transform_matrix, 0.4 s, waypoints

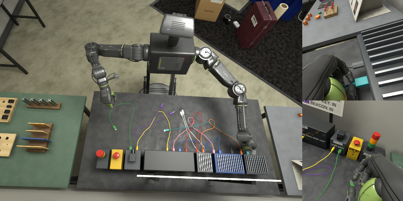R 360 -347 231, 4 38 -93, 100 -7 1, 4, tips 17 33 106, 18 61 108, 6 44 74, -10 40 66, -21 39 59. L 615 568 42, 34 3 -94, 17 -98 3, 0, tips 14 -38 107, 19 -53 109, 7 -45 63, -10 -43 56, -22 -42 51. Base. Camera 778 -172 1258, -40 5 -92, -1 100 6
right matrix: 0.058 0.998 0.037 0.360 0.924 -0.068 0.377 -0.347 0.379 0.012 -0.925 0.231; gripper: 0.004; thumb: 0.017 0.033 0.106; index: 0.018 0.061 0.108; middle: 0.006 0.044 0.074; ring: -0.010 0.040 0.066; little: -0.021 0.039 0.059
left matrix: 0.923 0.172 0.344 0.615 0.172 -0.985 0.030 0.568 0.344 0.032 -0.938 0.042; gripper: 0.000; thumb: 0.014 -0.038 0.107; index: 0.019 -0.053 0.109; middle: 0.007 -0.045 0.063; ring: -0.010 -0.043 0.056; little: -0.022 -0.042 0.051
base: 0.000 0.000 0.000

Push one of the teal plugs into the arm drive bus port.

right matrix: 0.058 0.998 0.036 0.362 0.923 -0.068 0.378 -0.347 0.379 0.012 -0.925 0.230; ring: -0.010 0.040 0.065
left matrix: 0.922 0.165 0.351 0.612 0.167 -0.986 0.025 0.568 0.350 0.036 -0.936 0.042; thumb: 0.018 -0.037 0.106; index: 0.019 -0.056 0.107; middle: 0.007 -0.045 0.067; ring: -0.010 -0.039 0.060; little: -0.021 -0.040 0.056
base: 0.000 0.000 -0.001
